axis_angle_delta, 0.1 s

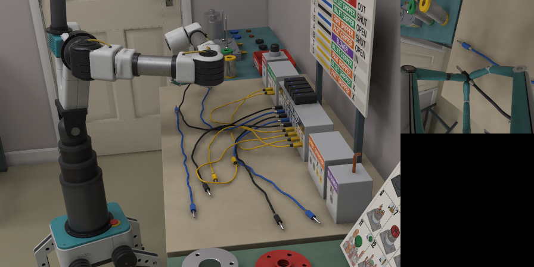R 522 71 41, 35 45 -82, -49 -66 -57, 10, tips 0 -8 163, 12 5 166, -12 5 166. Base. Camera -250 -1905 877, 33 83 -45, 91 -40 -6

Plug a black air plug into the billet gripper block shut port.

position: 2.8 -2.5 1.3; rotation: 0.12 -0.12 -0.99 10.7; gripper: 0.0; thumb: 0.0 -0.1 0.2; index: -1.6 -0.2 -0.9; middle: 1.7 -0.3 -1.0
base: 0.0 0.0 0.0
